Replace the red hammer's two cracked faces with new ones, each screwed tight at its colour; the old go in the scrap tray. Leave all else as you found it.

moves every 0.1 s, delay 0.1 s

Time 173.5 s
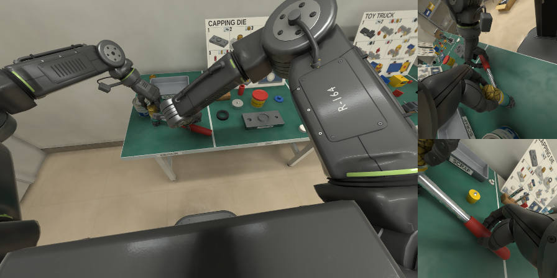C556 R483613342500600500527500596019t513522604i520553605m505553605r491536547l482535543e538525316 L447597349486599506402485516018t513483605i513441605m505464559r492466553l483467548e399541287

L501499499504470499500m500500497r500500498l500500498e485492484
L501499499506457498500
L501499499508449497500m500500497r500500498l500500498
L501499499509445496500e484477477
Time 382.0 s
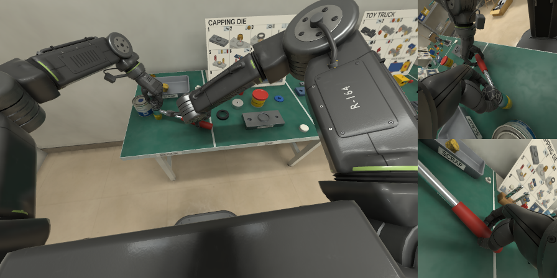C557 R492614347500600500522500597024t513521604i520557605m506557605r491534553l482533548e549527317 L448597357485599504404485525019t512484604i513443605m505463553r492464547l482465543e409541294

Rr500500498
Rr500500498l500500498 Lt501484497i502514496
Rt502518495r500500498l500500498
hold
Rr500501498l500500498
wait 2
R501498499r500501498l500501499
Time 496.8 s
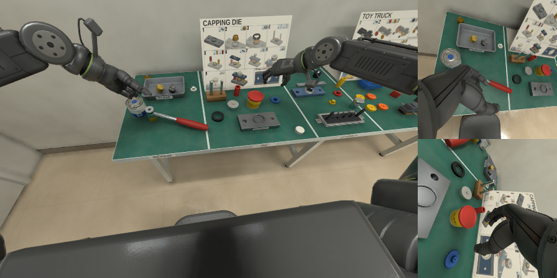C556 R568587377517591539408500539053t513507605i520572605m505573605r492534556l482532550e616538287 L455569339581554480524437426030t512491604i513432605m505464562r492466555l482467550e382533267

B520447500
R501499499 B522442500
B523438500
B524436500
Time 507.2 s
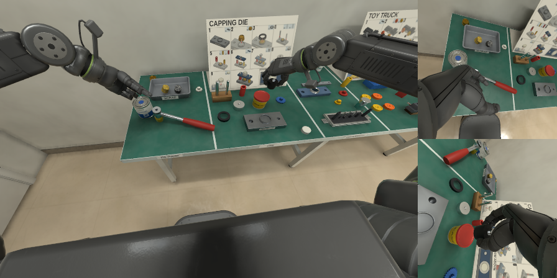C557 R562583369516591539408500539027t513518604i520558605m505558605r491536547l482535543e617537283 L454569338581555481525437426030t512491604i513432605m505464562r492466555l482467550e381533265

hold
hold
R494498498498502503500 L502500500498498498500t500501500i500498500
R488497497495504505500 L503500501497497496500
R482496496493505507500 L504501502495496495500
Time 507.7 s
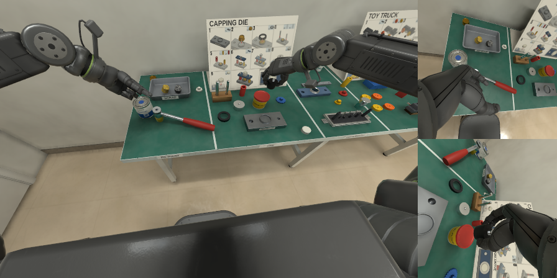C557 R562583369516591537408499540027t513518604i520558605m505558605r491536547l482535543e617537283 L455569338582554481525436427031t512491604i513431605m505464562r492466555l482467550e381533265

R480496496492506509500 L505502503495495494500
R478495496492506510500 L506502504494494493500
R477495495491507511500 L507502504494494493500
R475495495490507511500 L507502504493493492500
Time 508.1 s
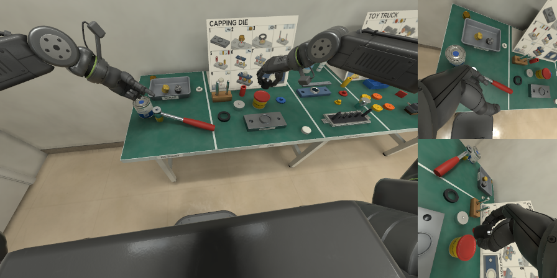C557 R555582368509595529411495546027t513518604i520558605m505558605r491536547l482535543e616536285 L457570339586547482524430432032t512491604i513430605m505464562r492466555l482467550e382533267

R473494495489508512500 L508502504492493492500
R470494495489508513500 L508503505492492491500
R468494494488509514500e489494512 L509503505491492490500
R466494494487510515500 L510503506491491489500
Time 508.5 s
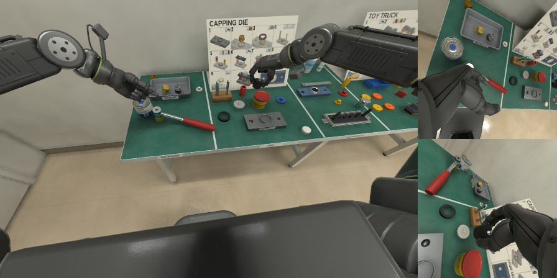C557 R546580367498599517417489554027t513518604i520558605m505558605r491536547l482535543e613535289 L459571341591538486523423441032t512491604i513430605m505464562r492466555l482467550e383535269

R465494493486511516500 L511503506490491489500
R464494493485511517500 L511503506490490489500
R462494493485511517500 L511503506489490488500
R461494493485511518500t500515496 L512503506489490488500
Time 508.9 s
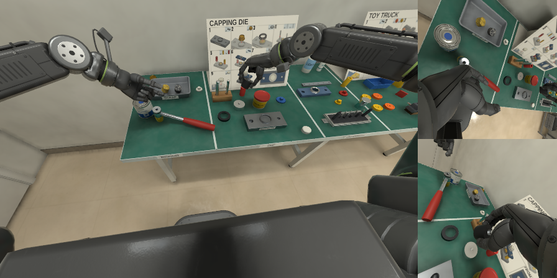C557 R535578364482598503426485565027t513518604i520558605m505558605r491536547l482535543e610533292 L463571343596525492518414452032t512491604i513430605m505464562r492466555l482467550e384536271

R460494493484512518500e487497513 L512503506489490488500
R461494493484512518500 L512504506489490488500
R461494492484512518500 L512503506489489488500
R462495492485511518500 L511503506489490488500
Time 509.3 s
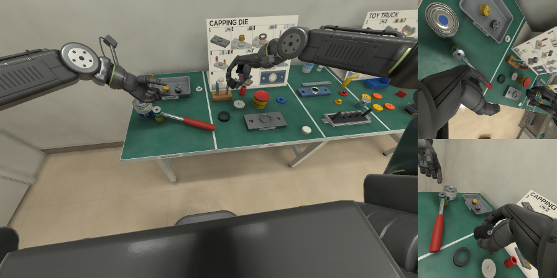C557 R522577362463592490438484577027t512518604i520558605m505558605r491536547l482535543e606533296 L467572346599512500511407464032t512491604i513430605m505464562r492466555l482467550e385539273

R463495492486511517500 L511503506489490488500
R464495493486511516500e486496511 L511503506490491488500e504505507
R466495493486510515500 L512503505490491489500
R468495493487510515500 L511503505491491490500
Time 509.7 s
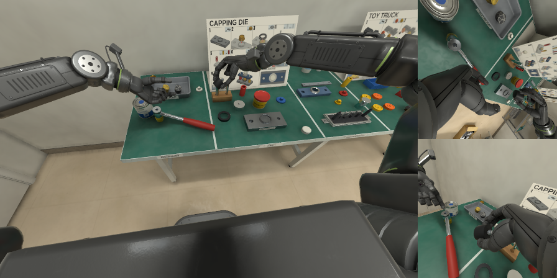C557 R509575360445582481451487586027t512518604i520558605m505558605r491536547l482535543e602532300 L470573349600499510502403477032t512491604i513430605m505464562r492466555l482467550e386541275

R470496493488509514500 L510503505491492491500
R472496493489509513500 L509502504492492491500
R474497494490508512500 L508502504493493492500
R476497494491507511500 L508502503493494493500
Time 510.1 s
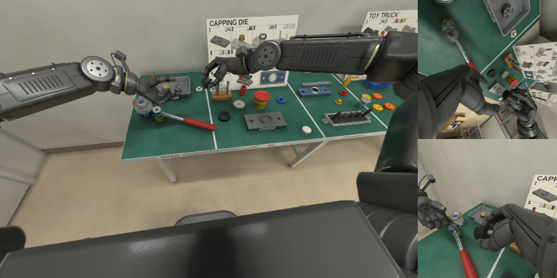C557 R499574358432570477461492592027t512518604i520558605m505558605r491536547l482535543e598531302 L474574351598491519493401486032t512491604i513430605m505464562r492466555l482467550e387542276

R478497494492507510500 L507501503494494493500
R480497495492506509500 L507501503494494493500e502511504
R482498495492506508500 L506501502495495494500
R487498496495504506500t502515497 L504500501496496496500
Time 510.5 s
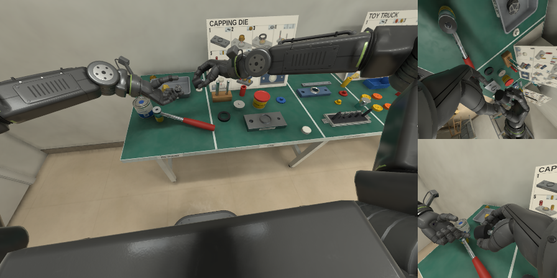C557 R492573357423560476469497595027t512518604i520558605m505558605r491536547l482535543e594527305 L476574352595485527486401492032t512491604i513430605m505464562r492466555l482467550e388544277

hold
R497499498499501502500 L502500499499499499500
L501499499
hold
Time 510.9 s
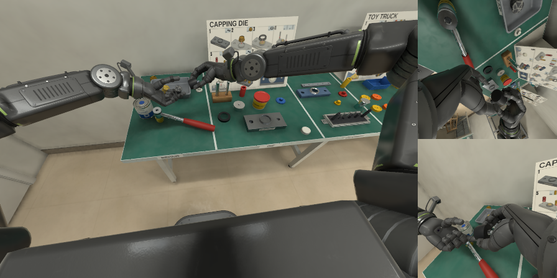C557 R489573356420555476471500596027t513518604i520558605m505558605r491536547l482535543e591525306 L477575353594483529484401495032t512491604i513430605m505464562r492466555l482467550e388547278

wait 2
L502500499t500497500i500503500
L504501500t501492500i501508500m500500499r500500499l501500499
L506502501500500499500t500497500i500503500m499500500r500500501l501500500
L507501501t500501500i500499500
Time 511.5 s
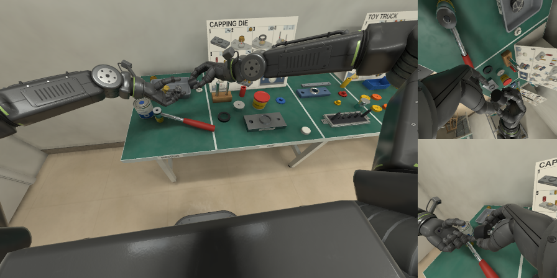C557 R489573356420555476471500596027t513518604i520558605m505558605r491536547l482535543e591525306 L477575353594483529484401495025t513487605i513435605m505464562r492466555l482467549e388547278

L508501501501500498500m500500501
L508500501t500503500e504509505
L508500501i500499500
L507500501
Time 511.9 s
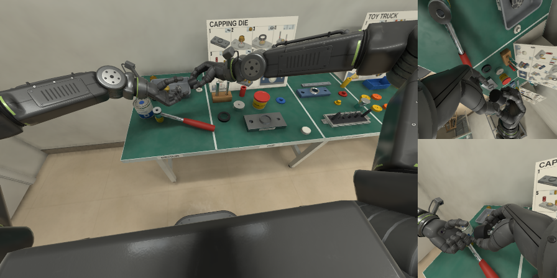C557 R489573356420555476471500596027t513518604i520558605m505558605r491536547l482535543e591525306 L480576353594481529482402494029t513490605i513432605m505464563r492466556l483467550e389548279

L507498501
L507498501500500499500
L508498501
L508498502
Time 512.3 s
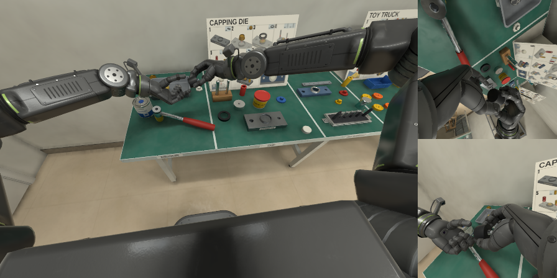C557 R489572356420555476471500596027t513518604i520558605m505558605r491536547l482535543e591525305 L482574354594481529482402494030t513490605i513432605m505464563r492466556l483467550e390548281

L508498502
L508498501
L508498501
L508498501
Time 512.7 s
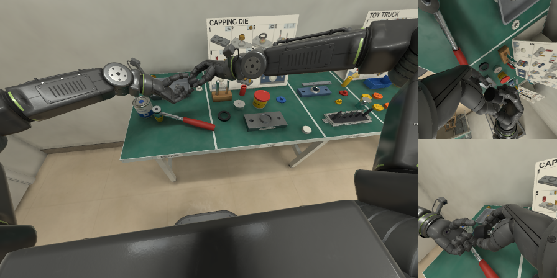C557 R489572356420555476471500596027t513518604i520558605m505558605r491536547l482535543e591525305 L484574355594480529481402494030t513490605i513432605m505464563r492466556l483467550e392548282

L507498501
L505499500
hold
hold
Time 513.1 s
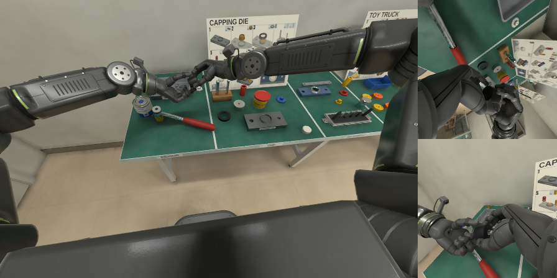C557 R489572356420555476471500596027t513518604i520558605m505558605r491536547l482535543e591525305 L486573356594480529481402494030t513490605i513432605m505464563r492466556l483467550e393547284

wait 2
Lt500496500i500503500
Lt500495500i500505500
Lt500495500i500505500
Lt500495500i500505500
Lt500496500i500505500
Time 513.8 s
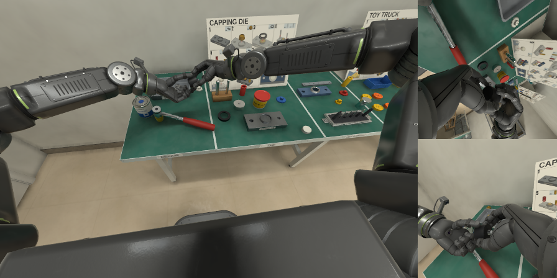C557 R489572356420555476471500596027t513518604i520558605m505558605r491536547l482535543e591525305 L486573355594480529481402494024t513486605i513436605m505464563r492466556l483467550e393547284

Lt500496500i500505500
Lt500501500i500505500
Li500505500
Lt500495499i500504499m500500499r500500499
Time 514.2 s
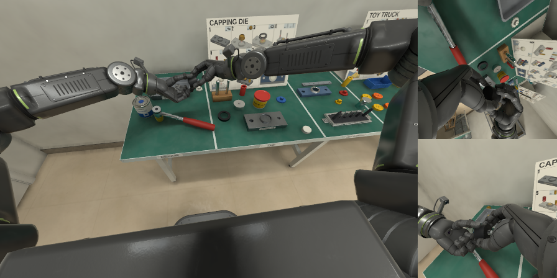C557 R489572356420555476471500596027t513518604i520558605m505558605r491536547l482535543e591525305 L486573355594480529481402494020t513485605i513441606m505464563r492466556l483467550e393547284

Lt501487498i501508498m500500498r500500498l500500498
Lt501483497i502514496m500500497r500500497
Lm500500497l500500498
Lt501484496i502516495m500500497r500500498l500500498
Lm500500497r500500498
